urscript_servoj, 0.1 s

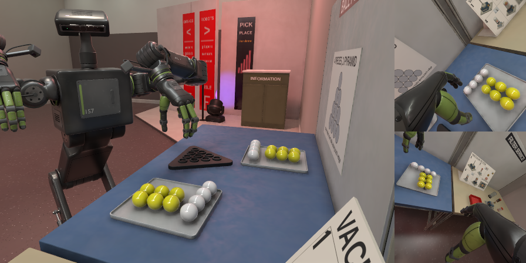R joints 0 96 38 134 -86 88 -132, 336 -317 229, 0 0 -100, 100 0 0, 96, tips 15 -12 123, 21 106 124, 4 106 125, -13 107 122, -28 104 102. L joints 101 15 -82 85 64 -94 77, 558 17 188, -1 0 -100, -99 -17 1, 71, tips 15 -4 125, 23 -89 126, 6 -90 125, -10 -41 66, -21 -39 60. Torso joints 355. Base. Camera 1108 -406 377, -71 65 -27, 67 74 0
servoj([0.0053, 1.6728, 0.6652, 2.3457, -1.4971, 1.5305, -2.3051]) # right
rq_move(0) # right
set_thumb([0.015, -0.012, 0.123]) # right
set_index([0.021, 0.106, 0.124]) # right
set_middle([0.004, 0.106, 0.125]) # right
set_ring([-0.013, 0.107, 0.122]) # right
set_little([-0.028, 0.104, 0.102]) # right
servoj([1.7637, 0.2607, -1.4385, 1.4867, 1.1117, -1.6433, 1.3376]) # left
rq_move(68) # left
set_thumb([0.015, -0.004, 0.125]) # left
set_index([0.023, -0.089, 0.126]) # left
set_middle([0.006, -0.090, 0.125]) # left
set_ring([-0.010, -0.041, 0.066]) # left
set_little([-0.021, -0.039, 0.060]) # left
set_torso([0.355])
set_base([0.000, 0.000, 0.0000])

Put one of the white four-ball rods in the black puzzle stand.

servoj([0.0055, 1.6701, 0.6648, 2.3472, -1.4984, 1.5315, -2.3048]) # right
servoj([1.7181, 0.1807, -1.4954, 1.2900, 1.0471, -1.5673, 1.3354]) # left
rq_move(86) # left
set_thumb([0.015, -0.009, 0.124]) # left
set_index([0.023, -0.090, 0.126]) # left
set_middle([0.006, -0.087, 0.125]) # left
set_little([-0.022, -0.039, 0.060]) # left
